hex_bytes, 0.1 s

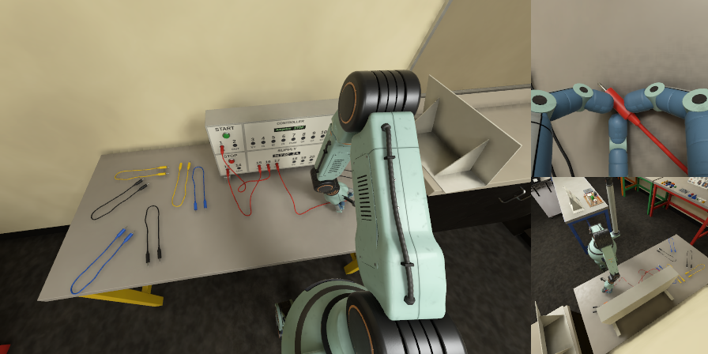R 332 755 421, 56 82 13, -80 58 -18, 14, tips 0 -15 133, 13 6 132, -14 6 132. Base. Head -9 54. Camera 762, 0 81 58, 100 0 0

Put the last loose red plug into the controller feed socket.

800800800800800800FFF8007D48007EE7F57FE8107F67FD800800800800800
